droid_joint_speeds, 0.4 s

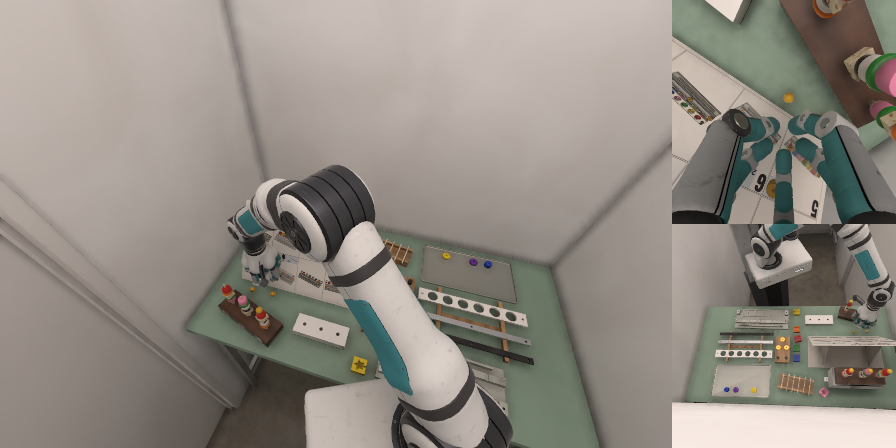R joints -35 41 94 -6 43 -8, 549 326 127, 7 -4 -100, 68 73 2, 25, tips 0 -21 146, 20 -6 147, 12 17 146, -12 16 146, -19 -6 146. Torso joints 780. Base. Camera 23 178 877, 69 -10 -72, -14 -99 0

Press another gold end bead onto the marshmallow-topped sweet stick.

[0.00, 0.28, -0.06, -0.03, -0.22, 0.04, 0.84, 0.000, 0.000, 0.000, 0.000, 0.000, 0.000, 0.000, 0.000, 0.000, 0.000, 0.000, 0.000, 0.000, 0.000, 0.000, 0.000, 0.000, 0.000, 0.000]
